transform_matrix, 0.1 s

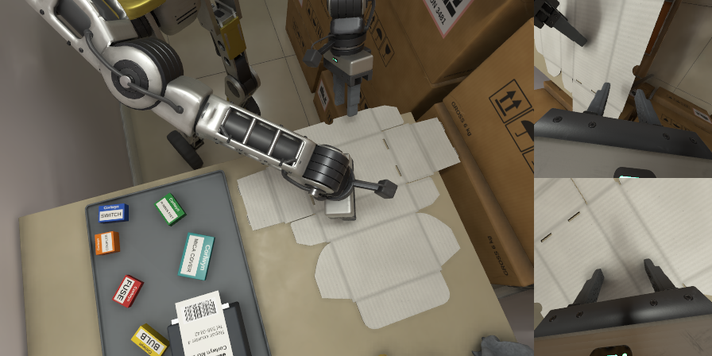R 627 -27 18, 30 31 -90, 72 -70 0, 72. L 477 107 48, 48 -22 -85, -80 29 -53, 44. Base. Camera 607 -250 642, -20 19 -96, 67 74 1
right matrix: 0.631 0.716 0.300 0.627 0.647 -0.698 0.307 -0.027 0.429 0.000 -0.903 0.018; gripper: 0.072
left matrix: -0.362 -0.796 0.485 0.477 -0.932 0.292 -0.216 0.107 0.031 -0.530 -0.847 0.048; gripper: 0.044
base: 0.000 0.000 0.000

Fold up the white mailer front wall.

right matrix: 0.634 0.715 0.293 0.626 0.648 -0.699 0.302 -0.028 0.421 -0.001 -0.907 0.007
left matrix: -0.410 -0.796 0.446 0.485 -0.912 0.356 -0.202 0.105 0.002 -0.490 -0.872 0.025
